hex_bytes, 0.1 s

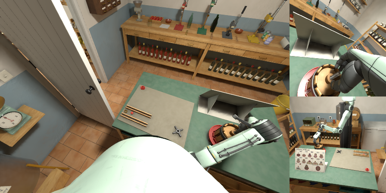R 583 676 248, 1 100 0, 83 -1 56, 43, tips 19 25 149, 31 87 150, 8 87 150, -13 48 80. Base. Camera 895, 0 80 60, 100 0 0

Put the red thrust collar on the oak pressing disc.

80080080080080080091D7FF79381A7E687381A7F37807C0800800800800800800
